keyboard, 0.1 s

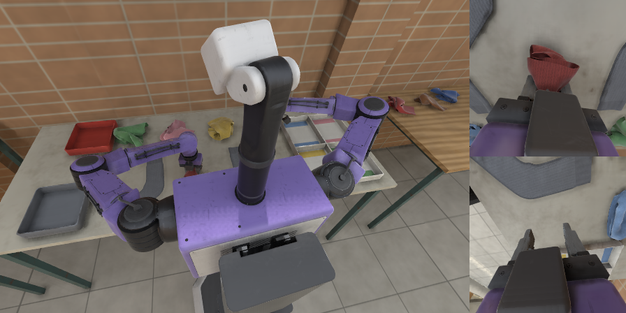R 142 693 680, 0 100 0, -17 0 98, 60. L -168 830 602, 0 100 0, -100 0 6, 37. Base. Camera 1667, 2 76 65, 100 -3 0

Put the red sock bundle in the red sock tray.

L> a6 r12 s2 z3
